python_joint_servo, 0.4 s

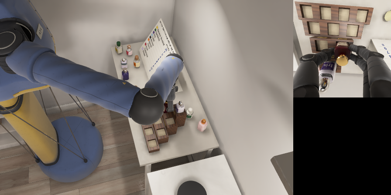R joints 96 44 -121 106 -63 -4 60, 707 -293 151, 0 0 -100, 0 100 0, 39, tips 0 -31 176, 15 30 178, -15 31 178. Torso joints 883. Base. Camera 383 -1058 1456, 14 54 -83, 97 -25 1
arm.servo_j([1.670, 0.771, -2.117, 1.851, -1.097, -0.067, 1.043])
arm.gripper.move(0.039)
arm.move_thumb(0.000, -0.031, 0.176)
arm.move_index(0.015, 0.030, 0.178)
arm.move_middle(-0.015, 0.031, 0.178)
torso.move(0.883)
base.move(0.000, 0.000, 0.000)

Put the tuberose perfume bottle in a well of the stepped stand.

arm.servo_j([1.670, 0.770, -2.116, 1.850, -1.097, -0.065, 1.043])
arm.gripper.move(0.042)
arm.move_thumb(0.000, -0.033, 0.176)
arm.move_index(0.015, 0.033, 0.178)
arm.move_middle(-0.015, 0.033, 0.178)
